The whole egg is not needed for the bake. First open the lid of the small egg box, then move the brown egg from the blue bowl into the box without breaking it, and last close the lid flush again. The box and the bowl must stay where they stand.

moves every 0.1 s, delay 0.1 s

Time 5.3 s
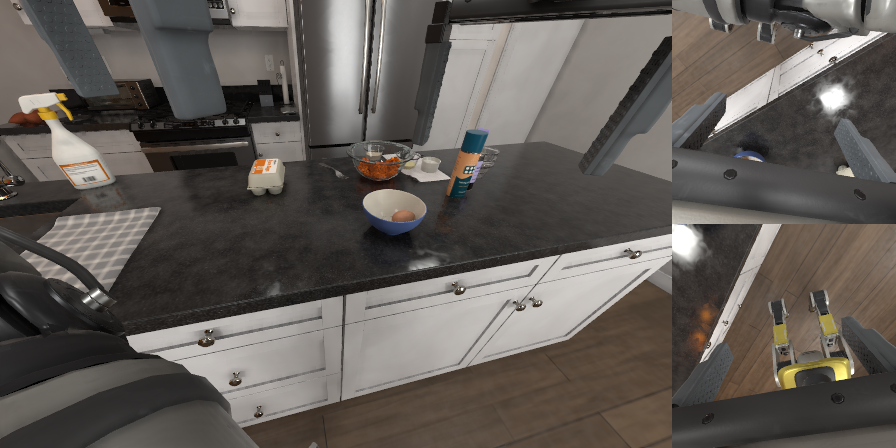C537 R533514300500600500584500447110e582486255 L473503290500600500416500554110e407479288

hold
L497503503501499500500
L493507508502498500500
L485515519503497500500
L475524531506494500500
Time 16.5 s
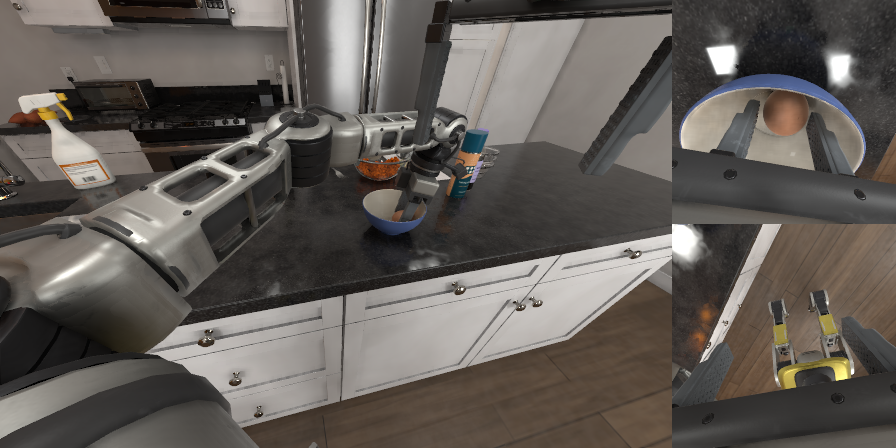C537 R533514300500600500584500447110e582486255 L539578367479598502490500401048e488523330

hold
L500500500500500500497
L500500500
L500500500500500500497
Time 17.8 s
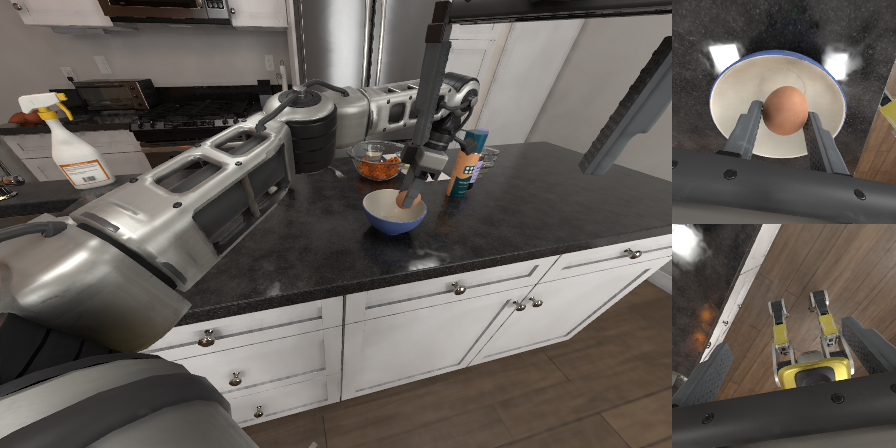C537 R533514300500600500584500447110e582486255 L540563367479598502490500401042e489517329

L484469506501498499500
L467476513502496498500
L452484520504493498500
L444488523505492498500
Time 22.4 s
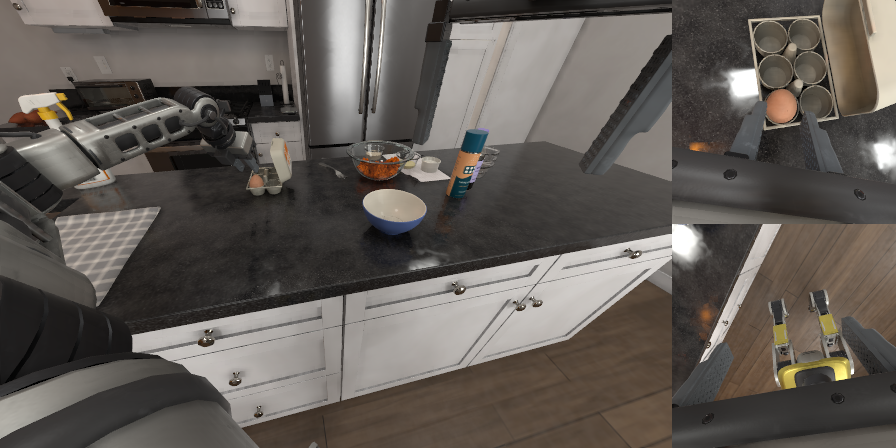C537 R533514300500600500584500447110e582486255 L437562407509582556598501483032e399528313

L515455506502494508500
L524460510502492510487
L534472514502492511500
L542485517502492511500
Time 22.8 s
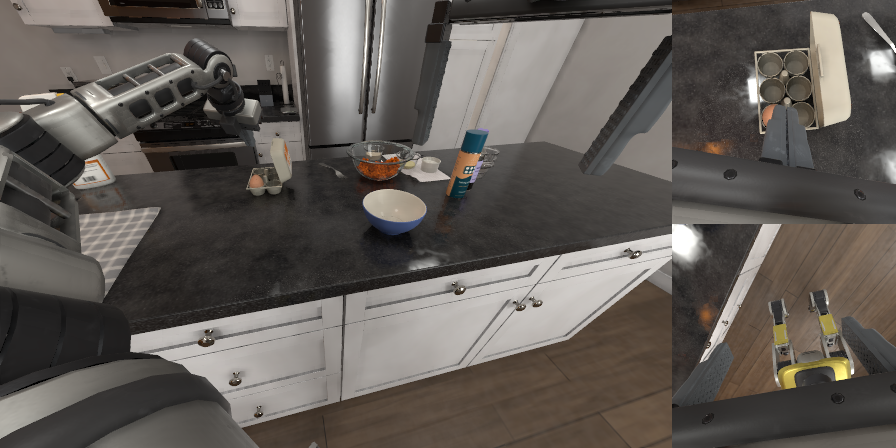C537 R533514300500600500584500447110e582486255 L444543409495581559599513491000e407520320

L545500518502493511500
L544512519502494509500
L537522517502495507500
L528526513502496505500
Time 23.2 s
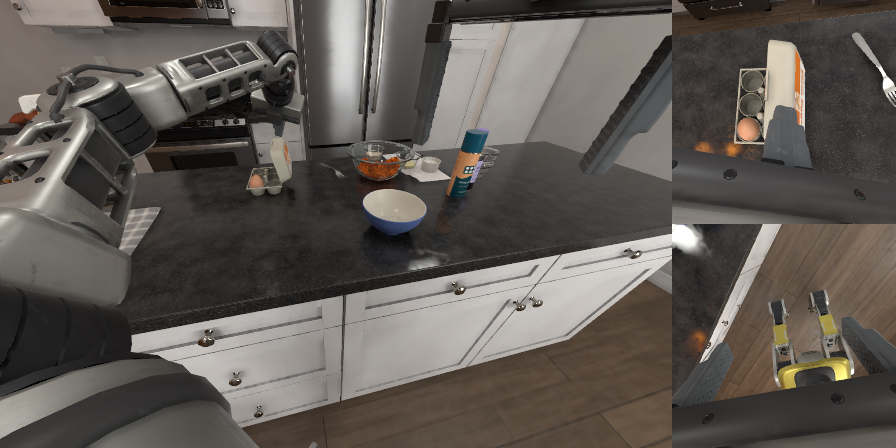C537 R533514300500600500584500447110e582486255 L462542417476577559596528502000e429514332

L517521509501498503500
L509514505
L503506502501500501500
hold
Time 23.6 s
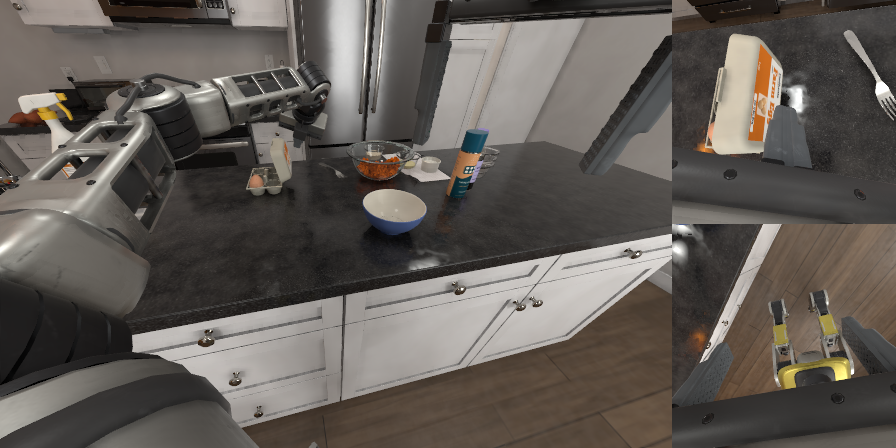C537 R533514300500600500584500447110e582486255 L471551421469575559594533506000e440516335

hold
hold
L498503500
L496507500
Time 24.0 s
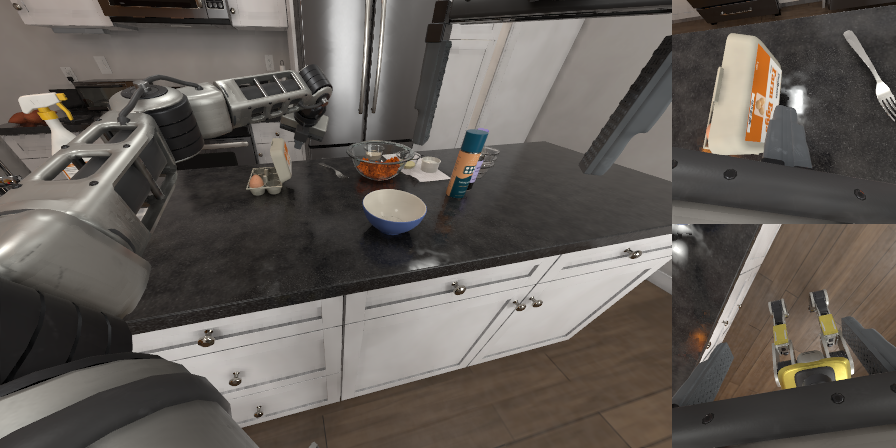C537 R533514300500600500584500447110e582486255 L471551421469574559594534507000e440516335

L492513499
L488516499
L485511498
L483504497
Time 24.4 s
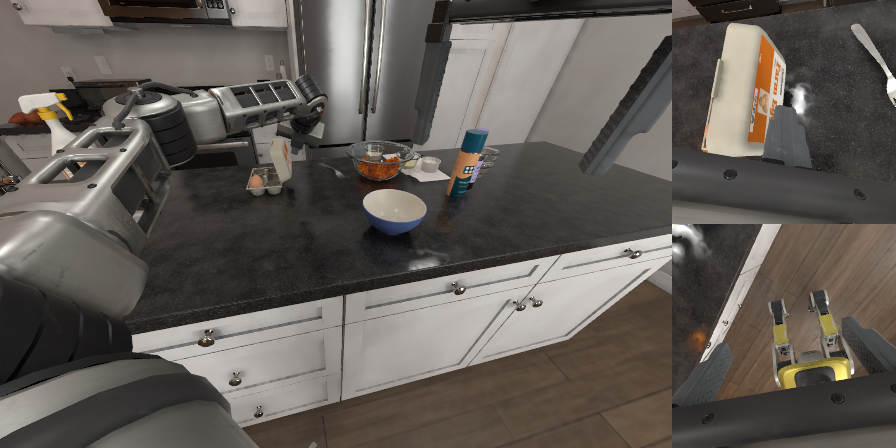C537 R533514300500600500585500447110e582486255 L468556421469574559594534507000e437518335

L481499497
L478498497e482496493
L474499496e479499492
L471502495e477503491
